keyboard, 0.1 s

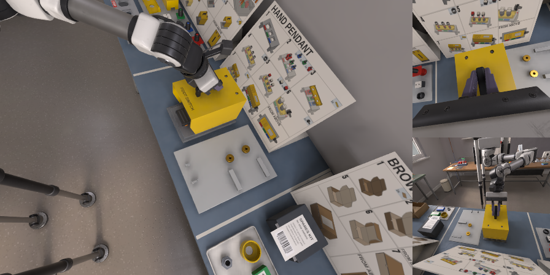R 97 468 386, 55 79 28, 45 1 -90, 18. Base. Camera 652, 13 91 40, 99 -14 0

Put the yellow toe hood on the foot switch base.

> f3 x18
